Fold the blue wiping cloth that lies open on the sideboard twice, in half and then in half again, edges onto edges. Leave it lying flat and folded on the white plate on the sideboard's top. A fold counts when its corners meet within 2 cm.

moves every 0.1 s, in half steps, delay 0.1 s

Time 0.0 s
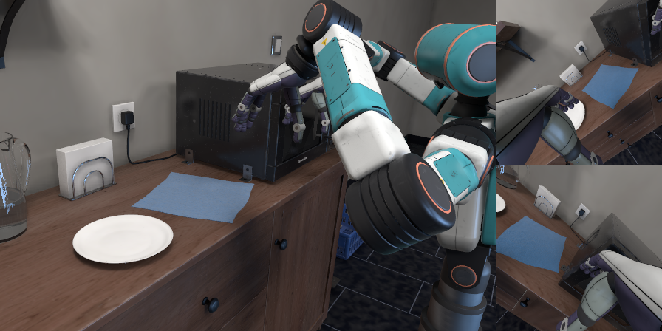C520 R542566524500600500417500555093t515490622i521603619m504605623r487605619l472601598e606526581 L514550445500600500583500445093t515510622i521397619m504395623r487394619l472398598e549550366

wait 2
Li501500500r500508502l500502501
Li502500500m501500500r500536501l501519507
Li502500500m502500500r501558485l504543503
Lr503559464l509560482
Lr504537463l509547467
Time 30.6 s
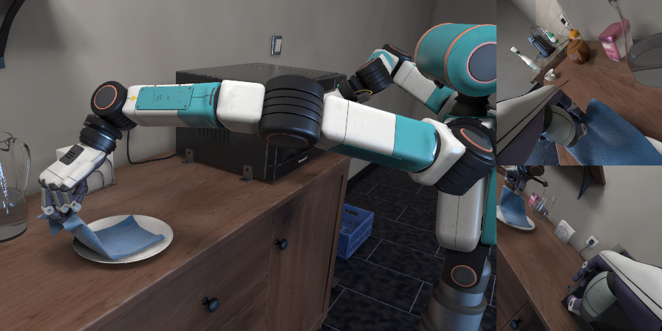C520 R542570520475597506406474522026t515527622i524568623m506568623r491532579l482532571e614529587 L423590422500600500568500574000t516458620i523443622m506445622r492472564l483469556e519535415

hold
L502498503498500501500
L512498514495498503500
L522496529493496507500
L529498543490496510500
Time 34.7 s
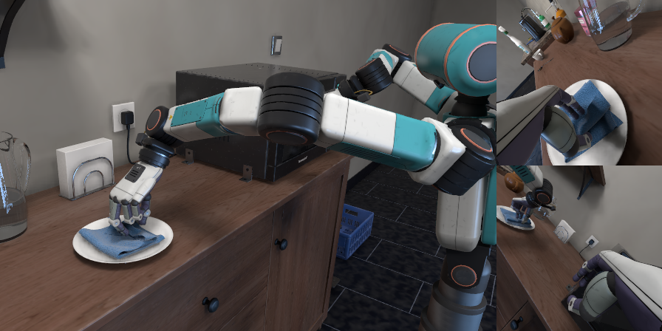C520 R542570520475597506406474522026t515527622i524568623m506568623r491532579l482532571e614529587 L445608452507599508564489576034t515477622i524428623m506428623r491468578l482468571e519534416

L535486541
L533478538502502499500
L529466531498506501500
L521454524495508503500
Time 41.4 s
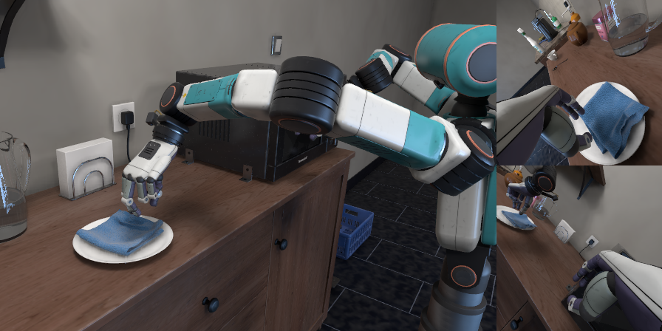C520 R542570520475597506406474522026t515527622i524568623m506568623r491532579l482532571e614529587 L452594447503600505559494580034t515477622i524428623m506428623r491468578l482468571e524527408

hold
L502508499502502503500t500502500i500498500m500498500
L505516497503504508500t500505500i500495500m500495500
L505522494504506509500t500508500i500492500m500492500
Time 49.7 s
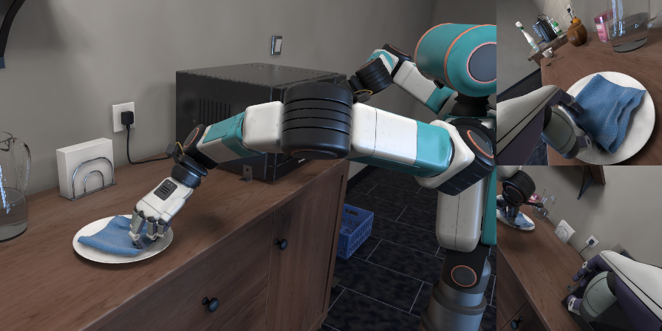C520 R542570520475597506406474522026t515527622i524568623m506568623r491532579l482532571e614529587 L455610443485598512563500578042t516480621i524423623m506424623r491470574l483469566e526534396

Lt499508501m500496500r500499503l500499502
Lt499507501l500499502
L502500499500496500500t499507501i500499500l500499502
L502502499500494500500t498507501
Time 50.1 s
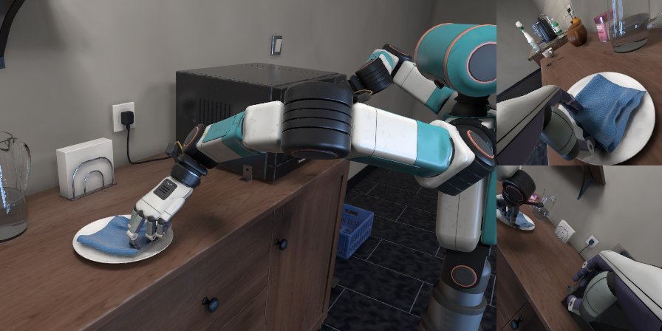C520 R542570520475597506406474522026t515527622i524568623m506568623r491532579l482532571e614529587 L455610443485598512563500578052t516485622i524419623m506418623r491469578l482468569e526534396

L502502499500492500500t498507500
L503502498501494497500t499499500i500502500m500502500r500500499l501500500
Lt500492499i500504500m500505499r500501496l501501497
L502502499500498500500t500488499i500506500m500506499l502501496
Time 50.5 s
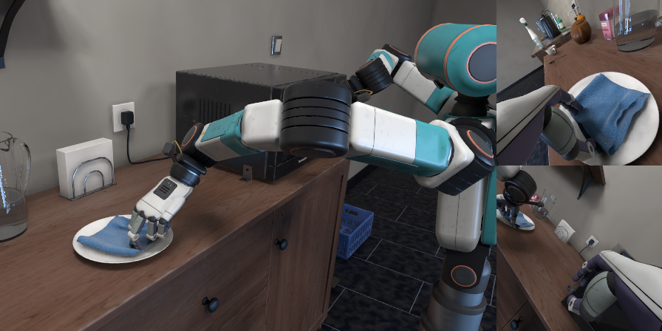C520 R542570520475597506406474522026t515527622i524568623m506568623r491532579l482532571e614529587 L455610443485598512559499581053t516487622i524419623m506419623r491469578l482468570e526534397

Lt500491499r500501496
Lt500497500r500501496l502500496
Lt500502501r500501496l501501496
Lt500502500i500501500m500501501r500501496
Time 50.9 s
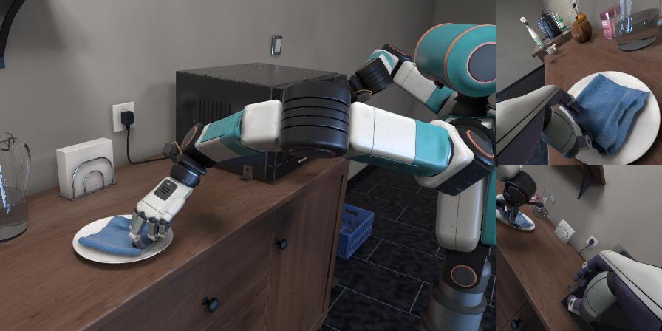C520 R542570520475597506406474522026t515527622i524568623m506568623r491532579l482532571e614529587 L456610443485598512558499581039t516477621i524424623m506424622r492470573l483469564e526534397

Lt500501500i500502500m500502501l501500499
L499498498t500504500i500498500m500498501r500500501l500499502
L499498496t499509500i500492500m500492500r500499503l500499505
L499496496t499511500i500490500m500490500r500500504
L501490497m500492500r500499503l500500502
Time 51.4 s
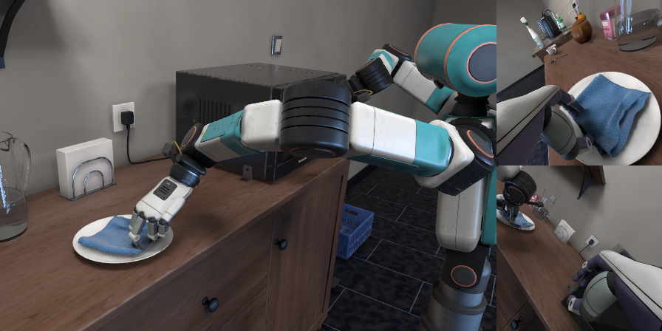C520 R542570520475597506406474522026t515527622i524568623m506568623r491532579l482532571e614529587 L455610442485598512558499581046t515483622i524422623m506422623r492470573l483469564e526534397

L502478499i500496500m500495500r500499503l499500502e504500492
L504466499m500498500l499500502
L507452503499502498500l500499504
L509442513496504498500l500499503
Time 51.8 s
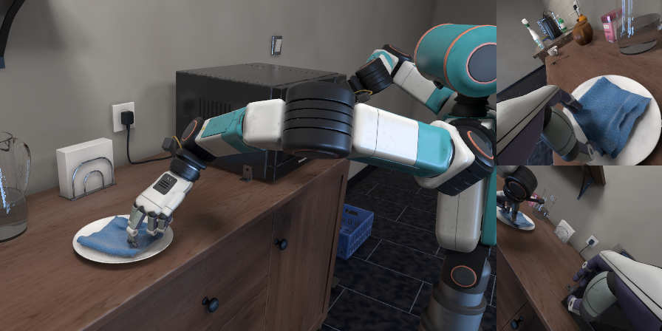C520 R542570520475597506406474522026t515527622i524568623m506568623r491532579l482532571e614529587 L456606442485598512558499581061t515490622i524414623m506414623r492469577l482469568e527533396

L514434534494508495500
L519432553490512490500
L523436562489512488500
L523442562489512488500
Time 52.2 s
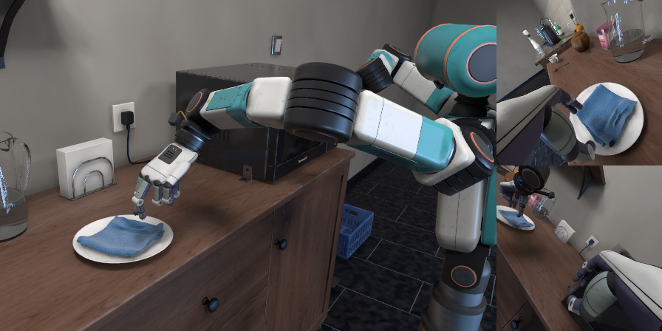C520 R542570520475597506406474522026t515527622i524568623m506568623r491532579l482532571e614529587 L459592449490599508563500577062t515490622i524414623m506414623r492469578l482468570e528526400

L520452554490512490500
L515462543493510493500
L511472531494508495500
L507480522
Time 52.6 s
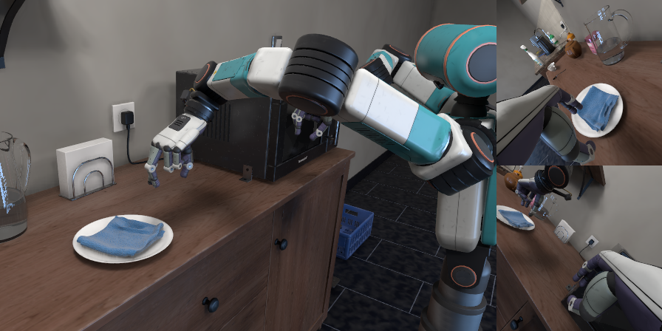C520 R542570520475597506406474522026t515527622i524568623m506568623r491532579l482532571e614529587 L463582460498600502570500572062t515490622i524414623m506414623r492469578l482468570e527519410

L504490509499502498500
hold
hold
hold
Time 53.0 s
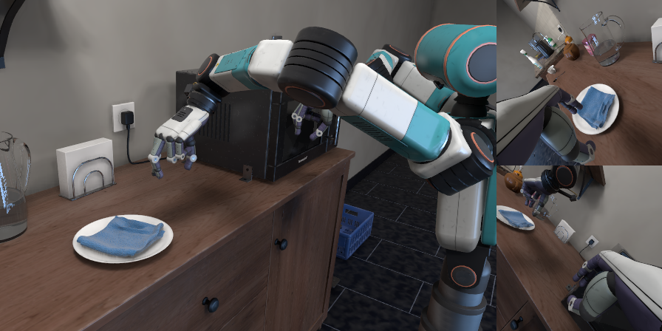C520 R542570520475597506406474522026t515527622i524568623m506568623r491532579l482532571e614529587 L464579463500600500571500570062t515490622i524414623m506414623r492469578l482468570e527517412

hold
hold
hold
hold
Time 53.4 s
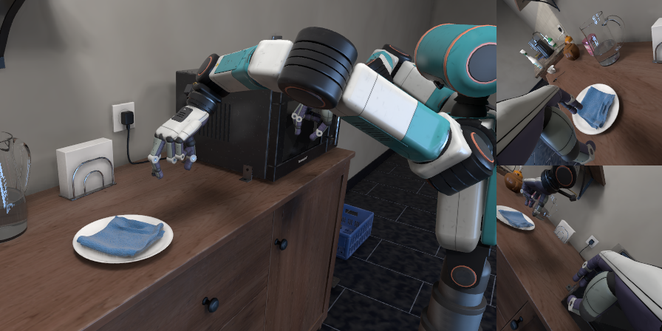C520 R542570520475597506406474522026t515527622i524568623m506568623r491532579l482532571e614529587 L464579463500600500571500570062t515490622i524414623m506414623r492469578l482468570e527517412

hold
hold
hold
hold
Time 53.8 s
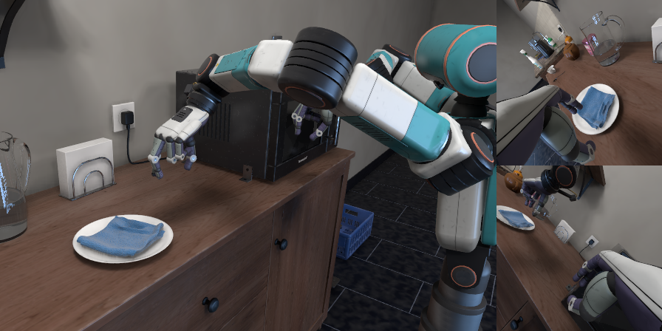C520 R542570520475597506406474522026t515527622i524568623m506568623r491532579l482532571e614529587 L464579463500600500571500570062t515490622i524414623m506414623r492469578l482468570e527517412

done
